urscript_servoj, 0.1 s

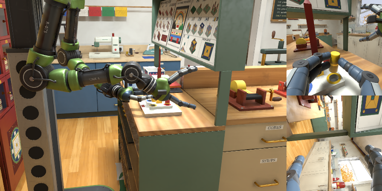R joints 10 -27 126 0 -46 0, 506 -296 1026, 98 -17 5, -5 1 100, 126, tips 0 -75 146, 12 74 147, -12 74 147. L joints -50 -24 100 125 -16 -44, 390 -88 941, 92 -40 2, -39 -91 -14, 14, tips 0 16 145, 12 -15 147, -12 -15 146. Torso joints 681. Base. Camera 158 -1148 1277, 18 94 -30, 98 -18 1
servoj([0.1738, -0.4783, 2.1985, -0.0001, -0.7971, -0.0006]) # right
rq_move(0) # right
set_thumb([0.000, -0.075, 0.146]) # right
set_index([0.012, 0.074, 0.147]) # right
set_middle([-0.012, 0.074, 0.147]) # right
servoj([-0.8657, -0.4209, 1.7495, 2.1788, -0.2852, -0.7686]) # left
rq_move(227) # left
set_thumb([0.000, 0.016, 0.145]) # left
set_index([0.012, -0.015, 0.147]) # left
set_middle([-0.012, -0.015, 0.146]) # left
set_torso([0.681])
set_base([0.000, 0.000, 0.0000])

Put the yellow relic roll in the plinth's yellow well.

servoj([-0.8646, -0.4184, 1.7271, 2.2350, -0.2988, -0.8264]) # left
rq_move(255) # left
set_thumb([0.000, 0.002, 0.139]) # left
set_index([0.012, -0.001, 0.142]) # left
set_middle([-0.012, -0.004, 0.142]) # left
set_base([0.000, 0.000, 0.0001])
